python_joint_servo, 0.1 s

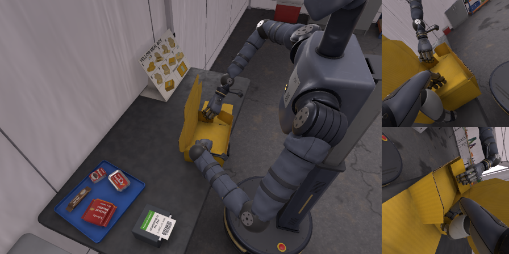R joints 60 61 -110 103 100 -8 -87, 435 -208 804, 47 4 -88, -9 100 0, 0, tips 13 41 122, 17 53 125, 4 52 124, -13 52 122, -29 51 109. L joints 20 33 -48 100 71 -60 -55, 392 57 815, 0 -12 -99, -1 99 -12, 74, tips 14 -3 124, 21 -92 126, 3 -92 126, -12 -91 122, -28 -92 108. Torso joints 779. Base. Camera 272 733 1759, 19 -65 -73, -97 -25 -3
right.servo_j([1.052, 1.057, -1.915, 1.791, 1.750, -0.140, -1.519])
right.gripper.move(0.000)
right.move_thumb(0.013, 0.041, 0.122)
right.move_index(0.017, 0.053, 0.125)
right.move_middle(0.004, 0.052, 0.124)
right.move_ring(-0.013, 0.052, 0.122)
right.move_little(-0.029, 0.051, 0.109)
left.servo_j([0.346, 0.577, -0.832, 1.741, 1.239, -1.043, -0.953])
left.gripper.move(0.074)
left.move_thumb(0.014, -0.003, 0.124)
left.move_index(0.021, -0.092, 0.126)
left.move_middle(0.003, -0.092, 0.126)
left.move_ring(-0.012, -0.091, 0.122)
left.move_little(-0.028, -0.092, 0.108)
torso.move(0.779)
base.move(0.000, 0.000, 0.000)

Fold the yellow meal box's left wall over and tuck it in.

right.servo_j([1.006, 1.043, -1.871, 1.753, 1.807, -0.161, -1.584])
right.move_thumb(0.019, 0.067, 0.109)
right.move_index(0.020, 0.037, 0.117)
right.move_middle(0.005, 0.045, 0.121)
right.move_ring(-0.012, 0.048, 0.119)
right.move_little(-0.027, 0.050, 0.108)
left.servo_j([0.311, 0.585, -0.816, 1.788, 1.165, -1.003, -0.845])
left.gripper.move(0.087)
left.move_thumb(0.015, 0.003, 0.124)
left.move_index(0.021, -0.099, 0.125)
left.move_middle(0.004, -0.097, 0.125)
left.move_ring(-0.012, -0.097, 0.121)
left.move_little(-0.028, -0.097, 0.106)
torso.move(0.778)
